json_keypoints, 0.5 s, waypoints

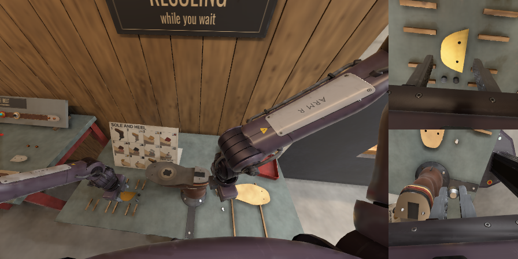R 288 -108 291, 0 0 -100, -99 -13 0, 17. L 382 360 57, 0 0 -100, 99 -17 0, 62. Base. Camera 134 -4 801, 68 -5 -74, -7 -100 0
{"right": {"points": [288.5, -108.4, 411.1, 306.6, -106.1, 291.1, 270.2, -110.9, 291.1]}, "left": {"points": [382.1, 359.6, 176.5, 422.5, 352.9, 56.6, 341.8, 366.9, 56.5]}, "base": [0.0, 0.0, 0.000]}

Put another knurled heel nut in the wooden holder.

{"right": {"points": [264.1, -132.8, 364.4, 271.8, -140.2, 244.4, 256.9, -126.9, 244.3]}, "left": {"points": [382.2, 360.0, 176.2, 422.6, 353.3, 56.2, 341.9, 367.3, 56.2]}, "base": [-0.1, 0.3, 0.000]}
